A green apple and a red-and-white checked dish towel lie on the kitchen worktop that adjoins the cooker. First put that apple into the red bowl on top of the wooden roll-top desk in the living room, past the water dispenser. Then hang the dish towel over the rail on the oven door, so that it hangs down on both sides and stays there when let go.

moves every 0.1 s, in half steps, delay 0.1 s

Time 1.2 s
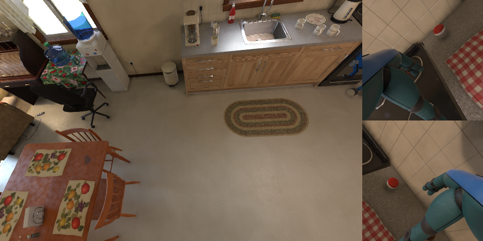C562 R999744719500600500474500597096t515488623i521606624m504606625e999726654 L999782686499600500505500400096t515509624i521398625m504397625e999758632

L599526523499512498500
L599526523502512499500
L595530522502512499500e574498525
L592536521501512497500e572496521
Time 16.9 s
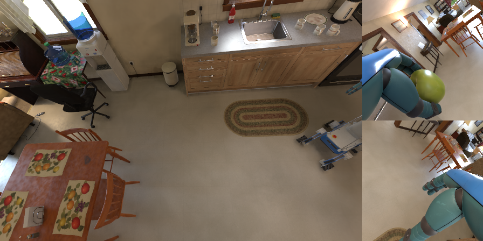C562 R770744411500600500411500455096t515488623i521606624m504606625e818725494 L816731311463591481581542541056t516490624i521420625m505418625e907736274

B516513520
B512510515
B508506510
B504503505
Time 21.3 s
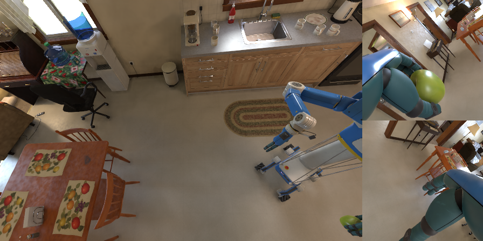C562 R609744322500600500413500451096t515488623i521606624m504606625e655725409 L659731223463591479579542544056t515490624i521420625m504418625e751736192

B551497500
B545497499
B542497499
B536497500
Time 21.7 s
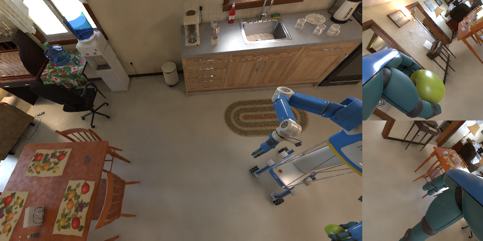C562 R591744313500600500413500452096t515488623i521606624m504606625e637725400 L641731215463591479579542544056t515490624i521420625m504418625e733736183

B531498500
B524498499
B519499499
B513499500
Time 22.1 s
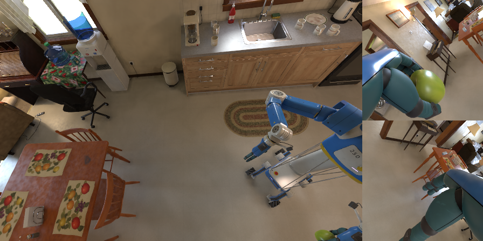C562 R581744309500600500412500452096t515488623i521606624m504606625e627725396 L631731210463591479580542544056t515490624i521420625m504418625e723736179

B507500500
B504499500
B505499500
B510499500
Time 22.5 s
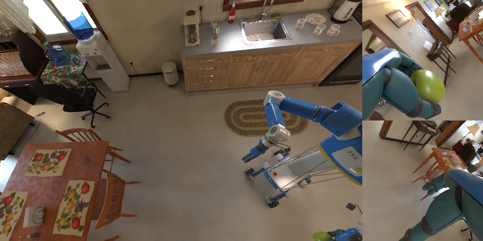C562 R579743308500600500412500452096t515488623i521606624m504606625e624725395 L630730210463591479579542544056t515490624i521420625m504418625e720736178

B516499499
B523499499
B529498499
B534497499
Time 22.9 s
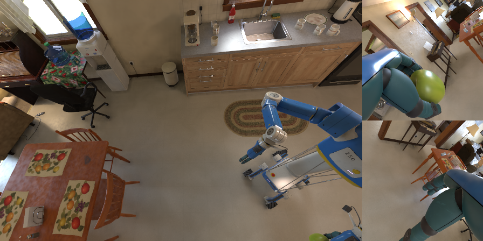C562 R571744305500600500412500452096t515488623i521606624m504606625e617725391 L621730206463591479579542543056t515490624i521420625m504419625e712736174

B540497499
B545497499
B549496499
B554496498
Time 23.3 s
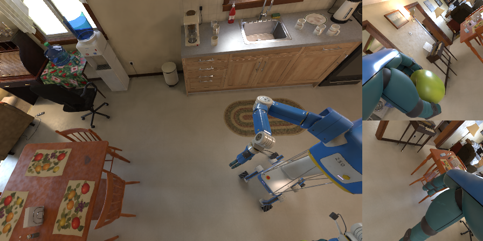C562 R555744298500600500412500452096t515488623i521606624m504606625e600725384 L605730199463591480580542543056t515490624i521420625m504419625e695736167

B559496498
B562496498
B566495498
B568495498
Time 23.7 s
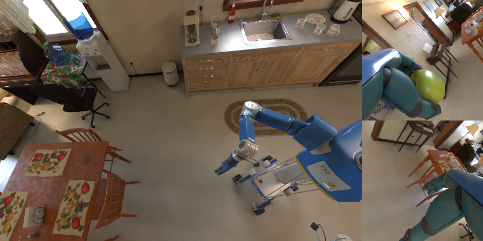C562 R531744288500600500412500453096t515488623i521606624m504606625e578725374 L580730189463591480580542543056t515490624i521420625m504419625e671736156

B571494498
B572494498
B575494498
B576495498
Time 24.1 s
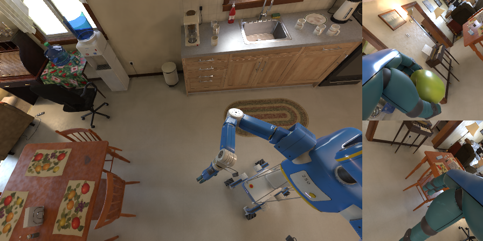C562 R503744277500600500412500453096t515488623i521606624m504606625e550725363 L552730178463591480580542542056t515490624i521420625m504419625e642736144

B577494497
B576494497
B576494498
B576495498
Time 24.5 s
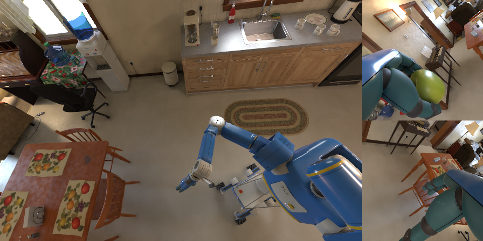C562 R473744265500600500411500454096t515488623i521606624m504606625e521725350 L521731165463591480581542542056t515490624i521420625m504419625e612736131

B575494498
B574494498
B573494498
B568495498
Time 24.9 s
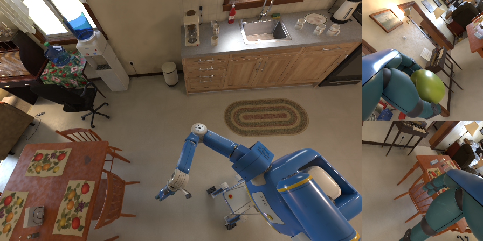C562 R445744254500600500411500454096t515488623i521606624m504606625e493725339 L492730154463591480581542541056t515490624i521420625m504419625e582736119

B565495498
Lt499478497m501508499 B563495498
B560496498
B555496498
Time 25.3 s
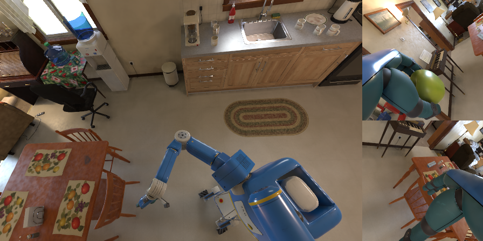C562 R420744244500600500411500455096t515488623i521606624m504606625e469725329 L467730144463591481581542541056t514490624i521420625m504418626e557736109

B550496498
B546496499
Lt502478497 B541497499
B536498499
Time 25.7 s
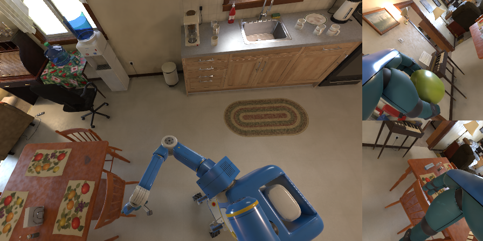C562 R402744237500600500411500455096t515488623i521606624m504606625e451725322 L448731137463591481581542540056t514490624i521420625m504418626e538736102

B530498499
B525498499
B519498499
B513499500
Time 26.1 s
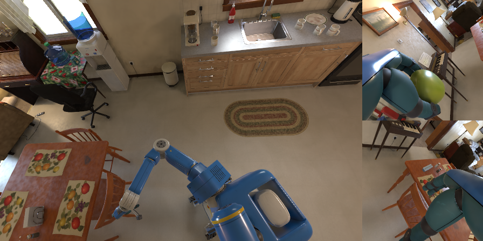C562 R392744234500600500410500455096t515488623i521606624m504606625e442725318 L438731133463591481581542540056t514490624i521420625m504418626e528736097

B506500500
B503501499
B504503498
B508506498
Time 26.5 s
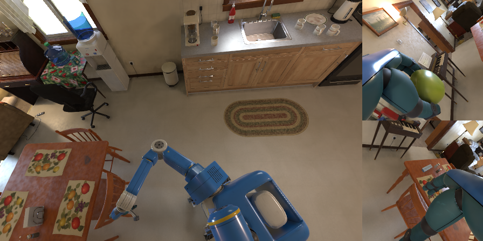C562 R391744233500600500410500456096t515488623i521606624m504606625e440725317 L436730133462591481581542540056t514490624i521420625m504418626e525736096

Lt503478497m500509498 B512509496
B517513494
B522516493
B526519491
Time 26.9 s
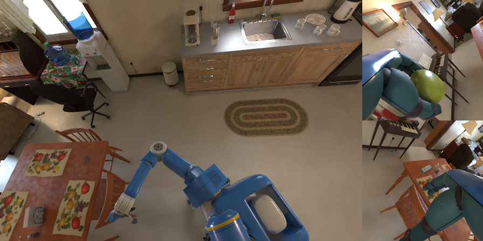C562 R386744228500600500410500457096t515488623i521606624m504606625e437725311 L431730127462591481582542539056t516490624i521420625m504419625e520736089

B530522490
B534526488
B538528487
B541530486
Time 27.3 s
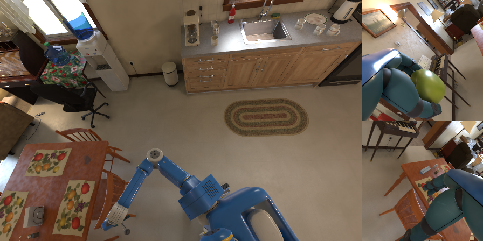C562 R379744218500600500408500460096t515488623i521606624m504606625e432725299 L420730115461591483583542536056t516490624i521420625m504419625e507736075

B544532486
B547535484
B552537483
B553538482
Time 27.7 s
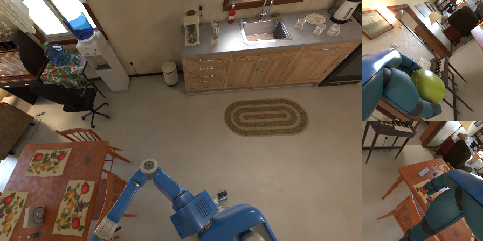C562 R367744204500600500407500464096t515488623i521606624m504606625e424725283 L403730100461591485585542532056t516490624i521420625m504419625e489736055

B556540481
B558543481
Lt500477497 B559543481
B561544480
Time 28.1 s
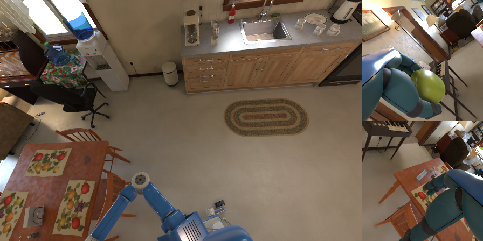C562 R352744188500600500405500469096t515488623i521606624m504606625e413725264 L382730082460591487586542527056t516490624i521420625m504419625e465736033

B562545479
B563546479
B563546479
B564545479
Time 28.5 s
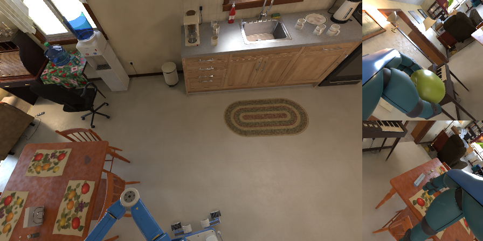C562 R334744172500600500403500475096t515488623i521606624m504606625e400725244 L358730064459591489588542522056t516490624i521420625m504419625e438736010

B563545479
B563545479
B562545479
B559542480
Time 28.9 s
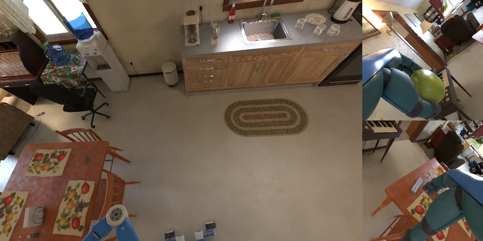C562 R316744156500600500402500481096t515488623i521606624m504606625e386725225 L333731047459591492589542517056t516490624i521420625m504419625e410736000

B558542480
B556541481
B554540482
B552538483
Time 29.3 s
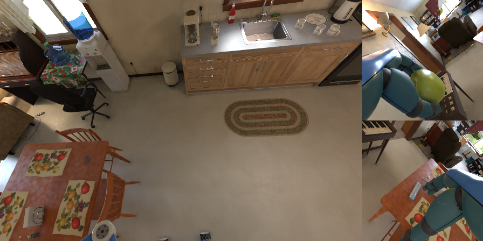C562 R298744144500600500401500487096t515488623i521606624m504606625e372725208 L309730033458591494590542512056t516490624i521420625m504419625e382736000

B548535484
B546533485
B543531486
B540529486
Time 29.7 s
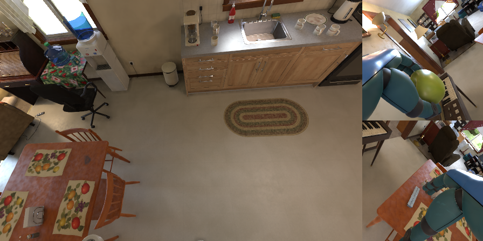C562 R283744133500600500400500491096t515488623i521606624m504606625e360725194 L289731023458591496590542508056t516490624i521420625m504419625e360736000

B534525488
B531523489
B527520491
B524518492
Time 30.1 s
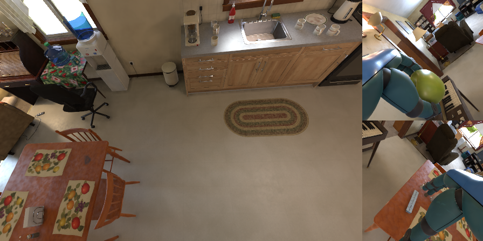C562 R273744127500600500400500495096t515488623i521606624m504606625e352725186 L275731016458591498591542505056t516490624i521420625m504419625e343736000

B519514494
B514511495
B510507497
hold
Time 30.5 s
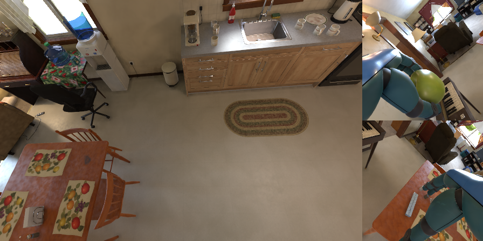C562 R267744124500600500400500496096t515488623i521606624m504606625e347725181 L268731013458591498591542504056t516490624i521420625m504419625e336736000

hold
hold
hold
hold
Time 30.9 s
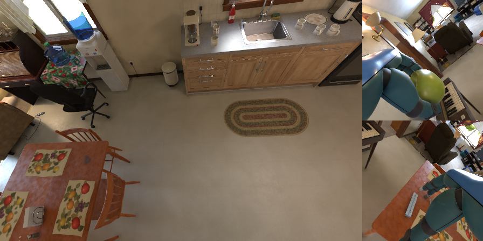C562 R268744125500600500400500496096t515488623i521606624m504606625e347725181 L269730014458591498591542503056t516490624i521420625m504419625e335736000

hold
hold
hold
hold
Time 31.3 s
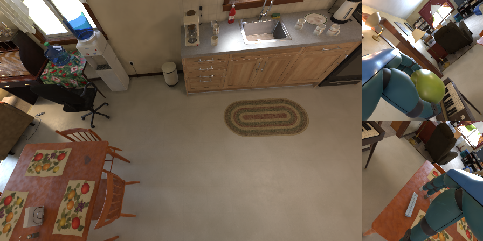C562 R267744124500600500400500496096t515488623i521606624m504606625e347725181 L268731014458591498591542503056t516490624i521420625m504419625e335736000

hold
hold
hold
B506500500
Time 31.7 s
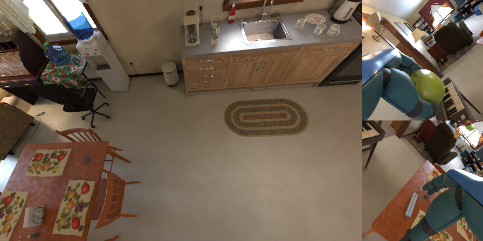C562 R268744125500600500400500496096t515488623i521606624m504606625e347725181 L268730014458591498591542503056t516490624i521420625m504419625e335736000

B516499499
B527498499
B538497499
B548496498
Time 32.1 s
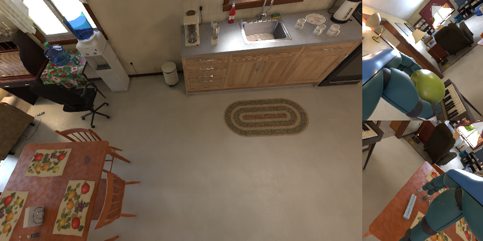C562 R259743125500600500400500496096t515488623i521606624m504606625e337725182 L260730014457590498590543503056t516490624i521420625m504419625e325736000

B556496497
B562495497
B567495497
B570495497
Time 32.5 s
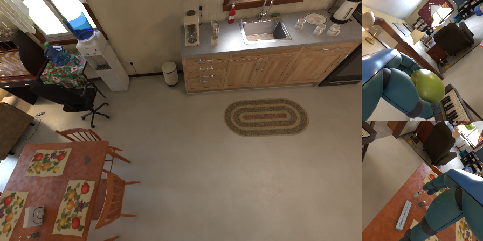C562 R233744127500600500400500497096t515488623i521606624m504606625e313725183 L233731017458591499591542502056t516490624i521420625m504419625e299736000

B570495497
B567495497
B564496498
B558496498
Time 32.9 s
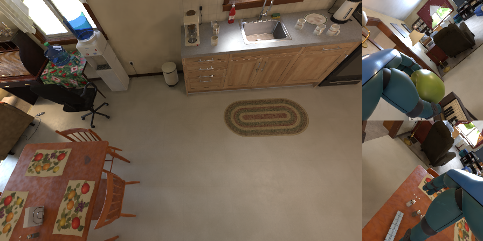C562 R205744130500600500400500498096t515488623i521606624m504606625e286725185 L203731019458591499591542502056t516490624i521420625m504419625e270736000

B550496498
B542497498
B530498498
B520498499
